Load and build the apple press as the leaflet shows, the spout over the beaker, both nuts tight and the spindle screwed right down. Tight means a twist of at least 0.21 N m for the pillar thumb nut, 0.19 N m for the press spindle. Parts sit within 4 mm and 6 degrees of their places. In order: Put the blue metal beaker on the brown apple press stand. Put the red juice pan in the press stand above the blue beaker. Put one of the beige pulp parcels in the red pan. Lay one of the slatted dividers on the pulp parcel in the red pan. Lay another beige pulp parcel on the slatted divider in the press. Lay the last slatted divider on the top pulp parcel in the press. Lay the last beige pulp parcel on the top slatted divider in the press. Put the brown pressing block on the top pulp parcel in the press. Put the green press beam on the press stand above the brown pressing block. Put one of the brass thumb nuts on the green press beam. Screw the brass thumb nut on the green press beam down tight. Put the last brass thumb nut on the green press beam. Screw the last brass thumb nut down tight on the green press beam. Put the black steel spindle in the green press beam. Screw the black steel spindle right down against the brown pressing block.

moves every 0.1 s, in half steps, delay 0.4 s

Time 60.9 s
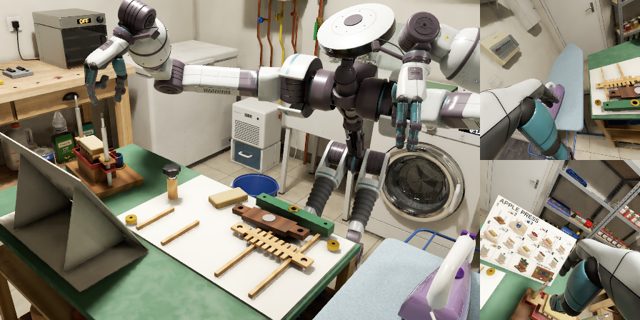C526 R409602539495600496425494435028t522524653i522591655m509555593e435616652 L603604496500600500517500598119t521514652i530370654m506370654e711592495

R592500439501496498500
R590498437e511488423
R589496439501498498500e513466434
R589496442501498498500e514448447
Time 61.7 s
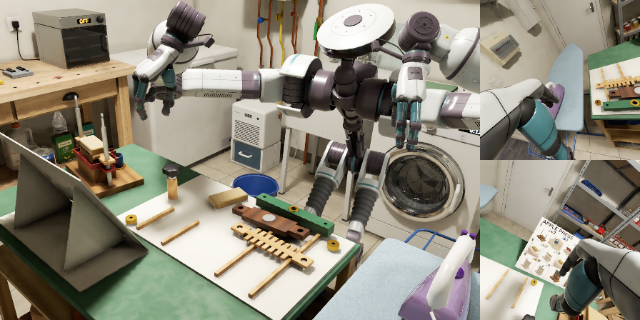C526 R448602513497600497427496431028t522524653i522591655m509555593e436612623 L603604496500600500517500598119t521514652i530370654m506370654e711592495

R590518445e525466445 Le505498503
R586532447498496499500e526474447
R581544448498496499500e526500440
R577556450e524516439
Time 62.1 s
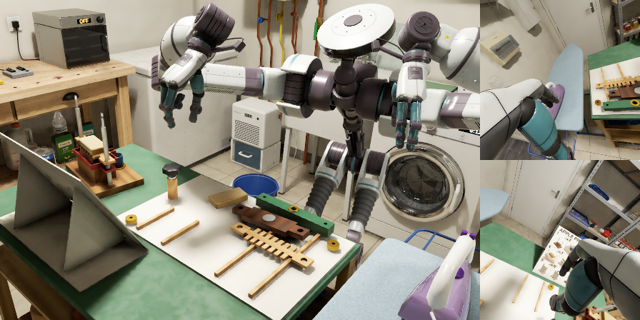C526 R471602498497600498429497430028t522524653i522591655m509555593e442600606 L603604497500600500517500598119t521514652i530370654m506370654e711591495

R573566452501498498500e524522442
R571568451501496498500e527524441
R569566450e529524442
R569566450498498499500e532526442
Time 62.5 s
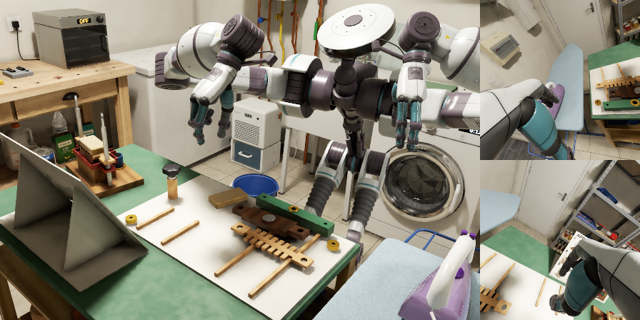C526 R487608488498600498431497428028t522524653i522591655m509555593e446597597 L603604497500600500517500598119t521514652i530370654m506370654e711591495

R570566453500498500500e533526443
R573568455501496498500e535528444
R576570455e542526441
R577566453498498499500
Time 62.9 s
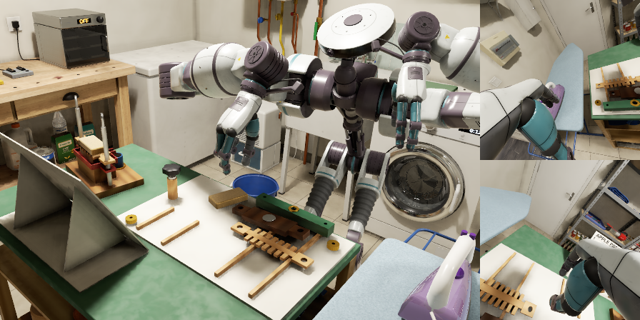C526 R505624476499600499432498427028t522524653i522591655m509555593e454603580 L603604497500600500517500598119t521514652i530370654m506370654e712591495

R576562452498496499500
R571564451
R567562451500496500500e548524450
R558556460
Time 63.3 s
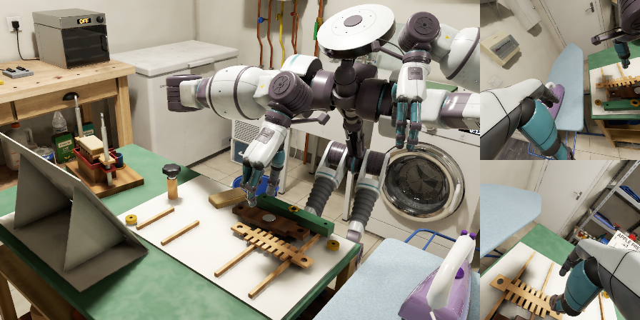C526 R518637467499600500433500426028t522524653i522591655m509555593e461608570 L603604497500600500517500598119t521514652i530370654m506370654e711591495

R546550471
R526544483498500499500
R510534492
R499520497
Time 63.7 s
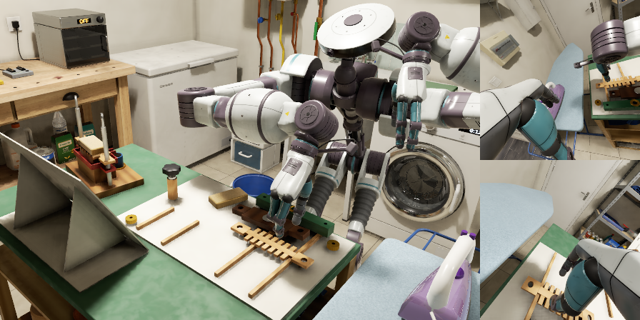C526 R534651456500600500435500424028t522524653i522591655m509555593e471614558 L603604497500600500517500598119t521514652i530370654m506370654e712591495

hold
hold
hold
R498512499
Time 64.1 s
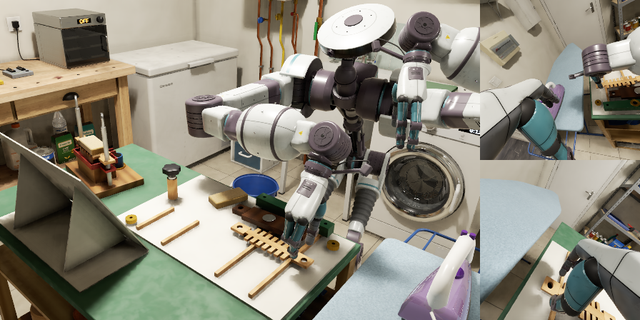C526 R541661451500600500435500424028t522524653i522591655m509555593e476619553 L603604497500600500517500598119t521514652i530370654m506370654e712591495

R497526501e495508504
R497528501
R497520501t500501500i500498500
R500512500t500505500i501495500
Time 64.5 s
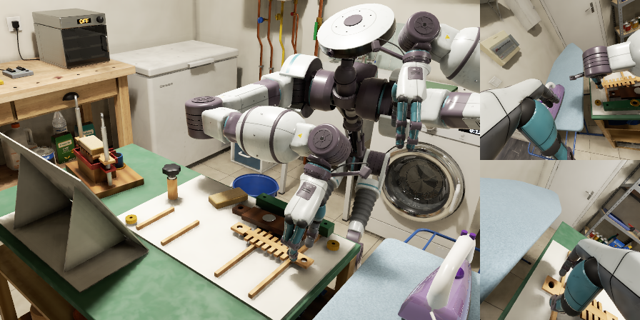C526 R541661451500600500435500424028t522524653i522591655m509555593e476620553 L603604497500600500517500598119t521514652i530370654m506370654e712591495

R500508500t500508500i501492500
Rt500510500i501490500
Rt500501500i500498500
Rt500506499i501494499m500500497
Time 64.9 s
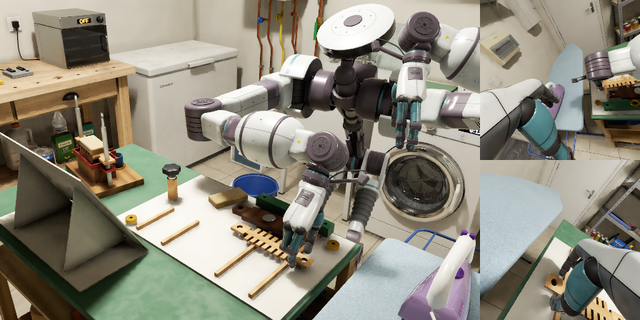C526 R540667451500600500435500424027t522525653i522590655m509555593e476622554 L603604497500600500517500598119t521514652i530370654m506370654e711591495

Rt501511497i502489497m500499496
Rt501514497i502487497
Rt501515497i502486497m500500496
Rt501514497i502486496m500500496
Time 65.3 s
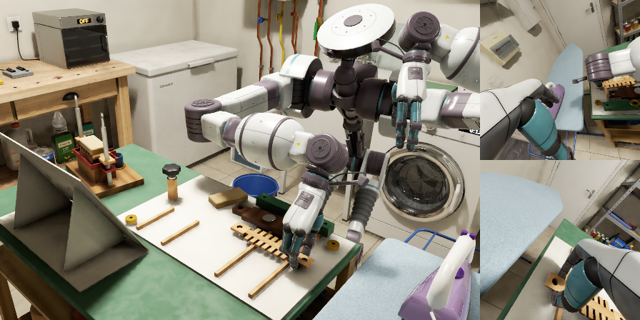C526 R540667451500600500435500424017t522532653i523584655m509555593e476622554 L603604497500600500517500598119t521514652i530370654m506370654e712591495

R494500494m500500496
R489500488m500500496
R487500487
R491500489m500500496
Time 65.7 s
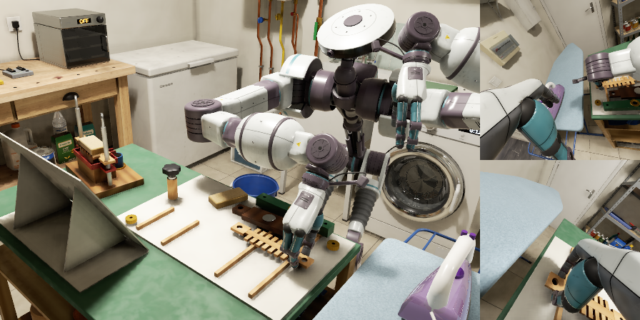C526 R540667451500600500435500424015t522533653i523582655m509554588e476622554 L603604497500600500517500598119t521514652i530370654m506370654e711591495

R496500492
R499500497m500501497
hold
hold
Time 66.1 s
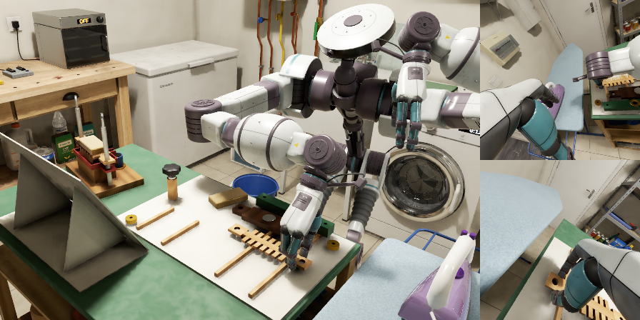C526 R538667449500600500435500424015t522533653i523582654m509554583e476623554 L603604497500600500517500598119t521514652i530370654m506370654e711591495

R500502500t501511498i501490498
Rt500504499i500496499
R501500498t500499500i500501500
R499496497
R498476499t500499500
R493456503t500501500e495472504
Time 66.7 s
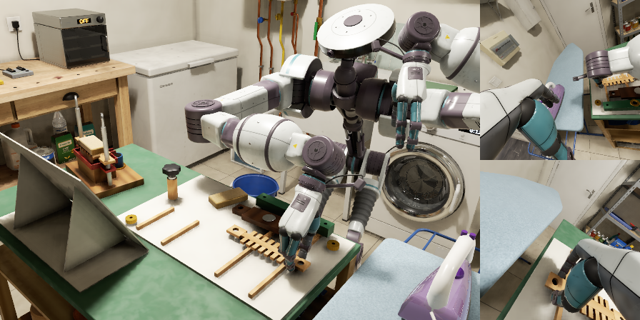C526 R538668448500600500435500424015t522533653i523582654m509555579e476623553 L603604497500600500517500598119t521514652i530370654m506370654e711591495

R472460524t500499500i500501500e472474524
R447478547t500494500i499506500m500499502e450488546
R436496553t500489500i498511500m500499507e446502553
R440504547t500488500i499512500m500500507e447506554
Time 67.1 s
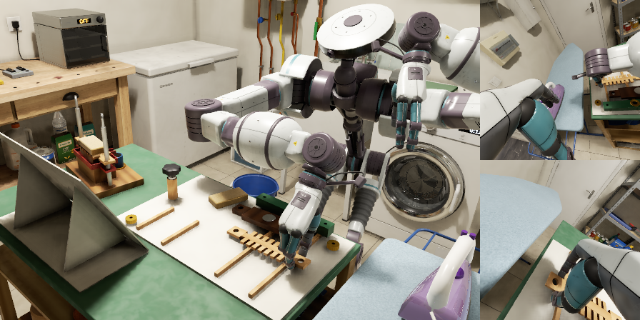C526 R537664448500600500435500424018t522531653i523584655m509555579e476622553 L603604496500600500517500598119t521514652i530370654m506370654e711591495

R454510537t500489500i499511500m500500508e459506543
R469506525t500491500i500509500m500500507
R487502513
R495500504
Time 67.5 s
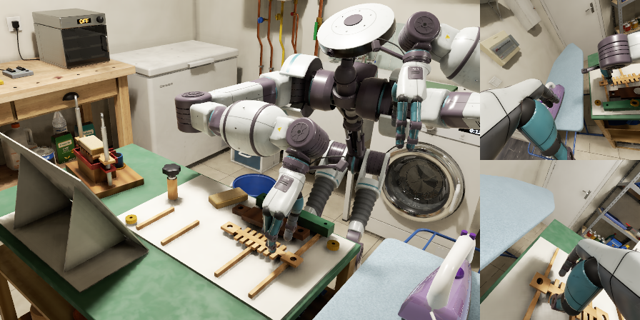C526 R525660458500600499435499424032t521522653i522594655m509554585e465619564 L603604497500600500517500598119t521514652i530370654m506370654e712591495

hold
hold
R501514503500498500500
R498526506
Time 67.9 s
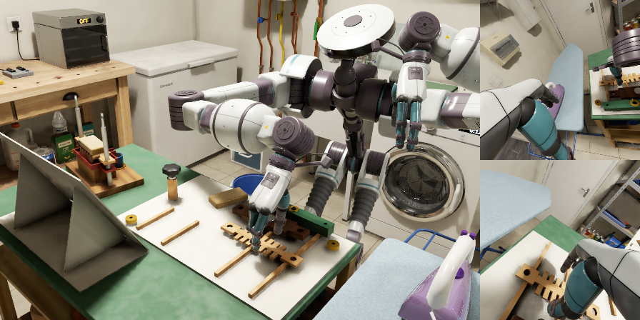C526 R521661462500600499435500424045t521513653i521603655m509554592e461620569 L603604497500600500517500598119t521514652i530370654m506370654e711591495

R498528503
R497522501t500504500i500498500m499500501
R500514500t500507500i500495500
R500508500i500492500
Rt500505500i500495500
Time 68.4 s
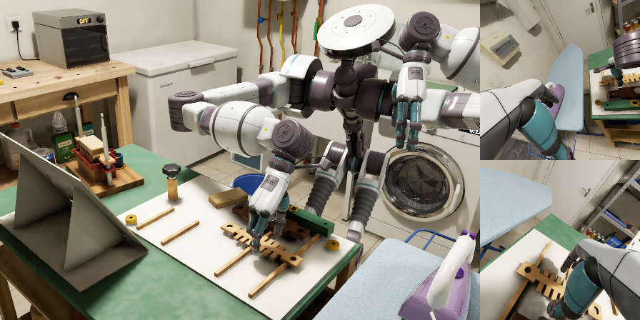C526 R521665462500600500436500423045t521513653i521603655m509554592e461622569 L603604497500600500517500598119t521514652i530370654m506370654e711591495

Rt500503500i500495500
Rt500499500i500495500
Rt500502500i500496500
Rt501513498i502488498m501500497
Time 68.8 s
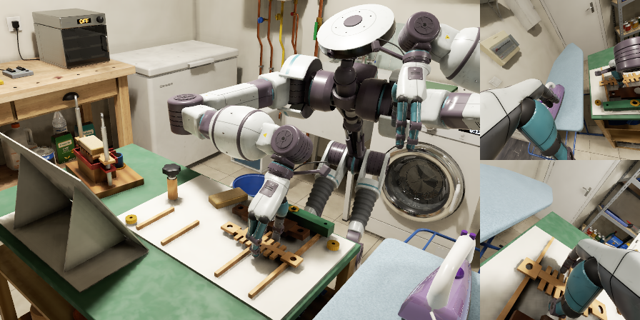C526 R521667462500600500436500423037t521518653i522598655m508554593e461623569 L603604497500600500517500598119t521514652i530370654m506370654e711591495

Rt502523496i503480496m501499496
R500498500t502525495i503478495m500500496
R497482501t502526495i503476495m500500496
R493464503m500500496e498476503
R481450514m500500496e486468517
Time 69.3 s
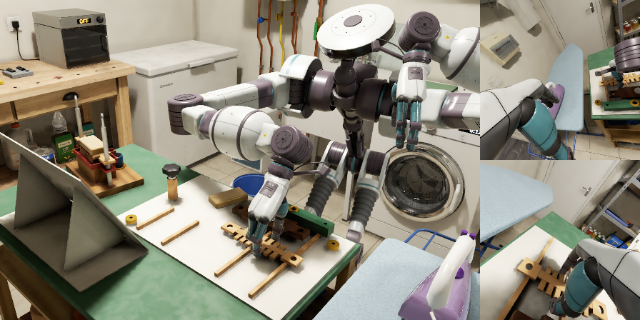C526 R521667462500600500436500423033t521520653i522594654m509554591e460623570 L603604497500600500517500598119t521514652i530370654m506370654e711591495

R467442524t502524496i503477496m500500496
R452434533
R442426536501502498500t502523496i503478496m500500496
R438426543503504499500t501521496i502479496e469462549
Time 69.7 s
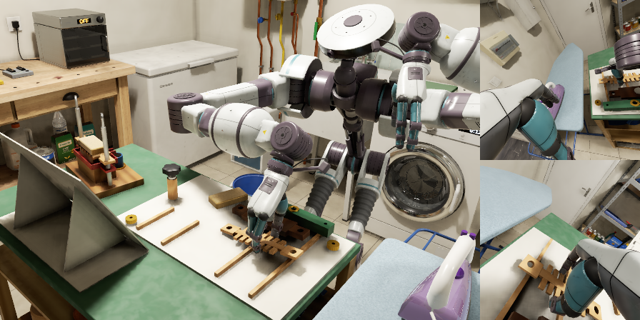C526 R519662463500600500436500423032t522521653i522593654m509554586e459619571 L603604496500600500517500598119t521514652i530370654m506370654e712591495

R437426544502504501500t501520496i502480496m500501497e470460552 Le498504496
R436428542500504500500t501519497i502481497e472464553
R434430540500504500500t501518497i502482497m500501498
R434428540502504501500m500501499
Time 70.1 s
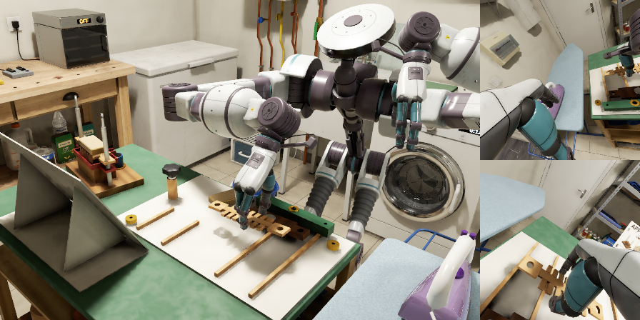C526 R510650469500600499436500423032t522522653i522594655m509554582e454615578 L603604497500600500517500598119t521514652i530370654m506370654e712591495

R437428544
R437430544500502500500t501517497i502483497
R432434544500504500500e479472556
R427440548
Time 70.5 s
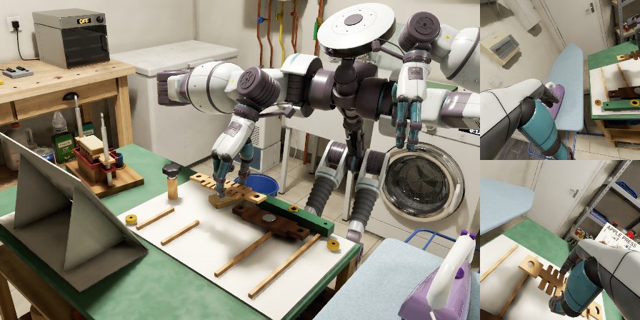C526 R495632480500600499433500426033t521522653i521594655m509555579e447606593 L603604497500600500517500598119t521514652i530370654m506370654e711592495

R425442551502504501500
R421448553
R418456554500504500500t501518497i502482497e483490565
R417462555500504500500e484490567
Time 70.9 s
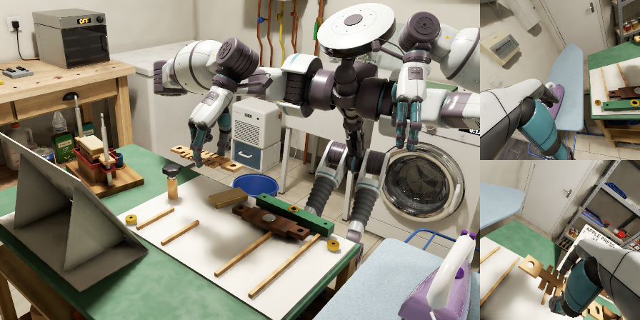C526 R480617490500600499431500427033t521521653i521594655m509556578e442601605 L603605497500600500517500598119t521514652i530370654m506370654e711592495

R416466557502504501500e487494563
R416474554502504501500e487504563
R414486553e489508560
R413494555500504500500e490510565
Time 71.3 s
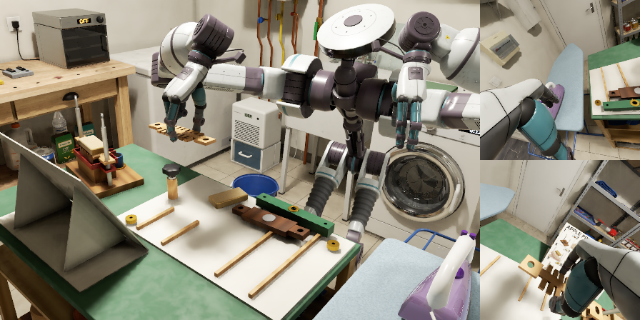C526 R463607502500600499430500429033t521521653i521594655m509556578e439599619 L603604497500600500517500598119t521514652i530370654m506370654e711592495

R412498559500504500500e492510567
R411500558500504500500
R411500558
R412504556500504500500
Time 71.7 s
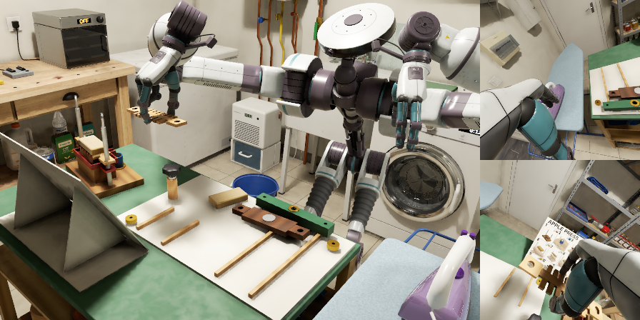C526 R445602514500600500428500431033t521521653i521594655m509556578e436601633 L603604497500600500517500598119t521514652i530370654m506370654e711592495

R412502556e499512555
R413502558502504501500e502504552
R413500558501504503500e502504547
R416500554499504502500
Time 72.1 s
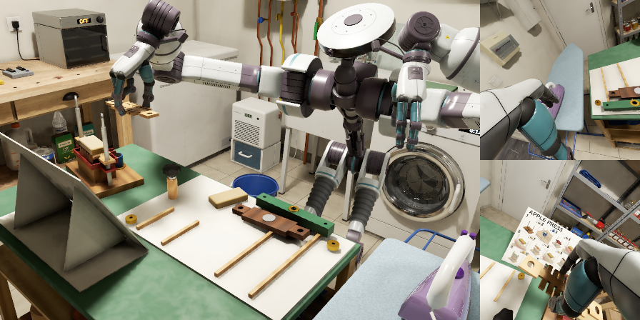C526 R428602525500600500427500432033t521521653i521594655m509556578e435603643 L603604497500600500517500598119t521514652i530370654m506370654e711592495

R419504552500504500500
R431508545
R444510537
R462512525
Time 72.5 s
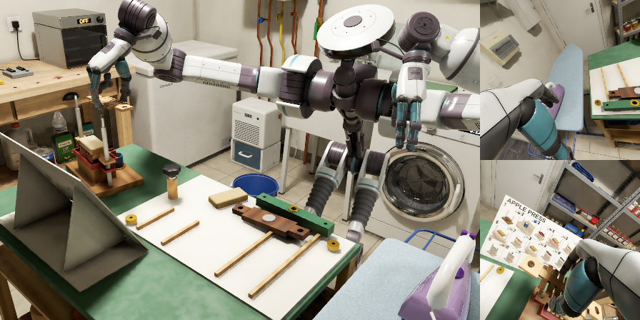C526 R409602538500600500425500434033t521521653i521594655m509556578e436605655 L603604497500600500517500598119t521514652i530370654m506370654e711592495

R478514514
R492512504
R497504501
hold
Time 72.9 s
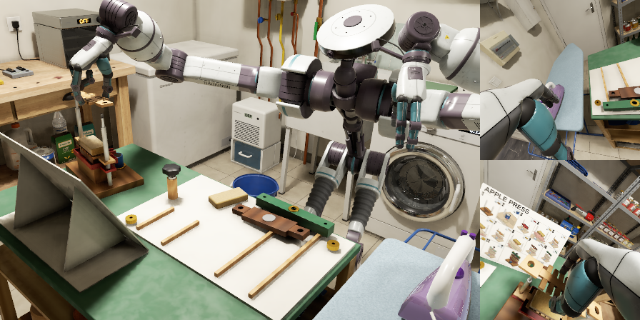C526 R393604549501600500423501436033t521521653i521594655m509556578e436608662 L603604497500600500517500598119t521514652i530370654m506370654e711592495

hold
R504504498508502510500
R507512497516502516500e499492490
R508520496514500512500e501492496
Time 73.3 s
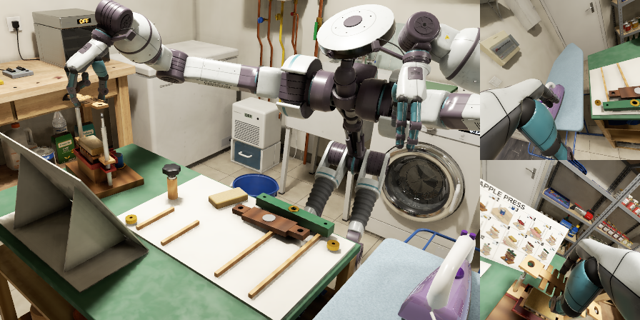C526 R391606550500600500424500436033t521521653i521594655m509556578e436609663 L603604497500600500517500598119t521514652i530370654m506370654e711592495

R504526498e499504504
R499540502e501514513
R496546502
R496540502
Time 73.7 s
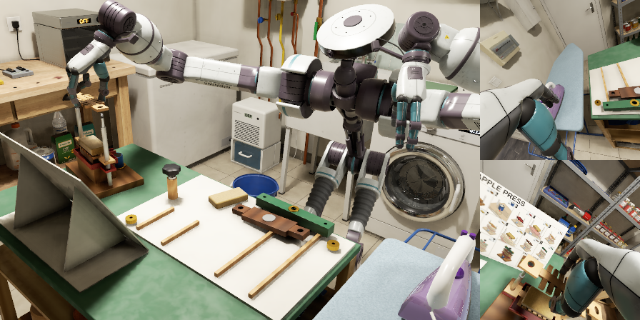C526 R391607550494600506423499436033t521521653i521594655m509556578e436608662 L603604497500600500517500598119t521514652i530370654m506370654e711592495

R500530500
R501528498
R500532500
R501544503
